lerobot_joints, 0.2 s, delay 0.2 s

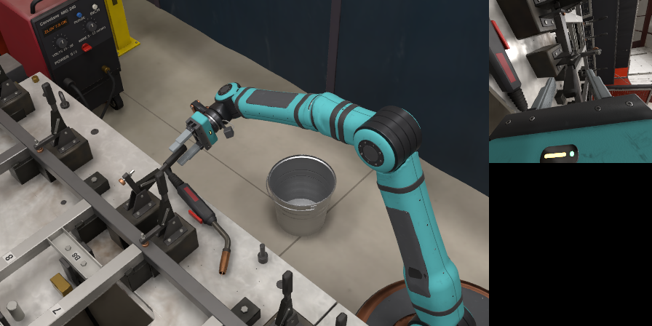R joints 46 21 95 77 83 -25, 752 -406 920, 70 67 -26, 19 18 97, 60. Camera 515 750 2146, 3 -67 -74, -100 1 -5
{"j1.pos": 46.0, "j2.pos": 20.9, "j3.pos": 94.9, "j4.pos": 76.7, "j5.pos": 83.4, "j6.pos": -25.2, "grip.pos": 54}

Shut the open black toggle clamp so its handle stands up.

{"j1.pos": 45.0, "j2.pos": 20.9, "j3.pos": 95.4, "j4.pos": 77.2, "j5.pos": 82.3, "j6.pos": -25.5, "grip.pos": 54}
